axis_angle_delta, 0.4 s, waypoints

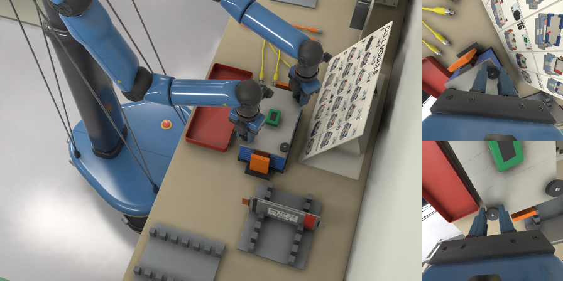R 511 -172 122, 0 0 -100, 96 -27 0, 28. L 635 5 123, 0 0 -100, 74 -67 0, 26. Base. Camera 704 -1035 1677, -16 46 -87, 95 31 -2

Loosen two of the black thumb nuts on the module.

right position: 0.1 -0.1 0.1; rotation: 0.00 -0.01 1.00 51.1; gripper: 0.0
left position: 0.0 0.1 -0.1; rotation: 0.00 0.00 1.00 51.4; gripper: 0.0
base: 0.0 0.0 0.0
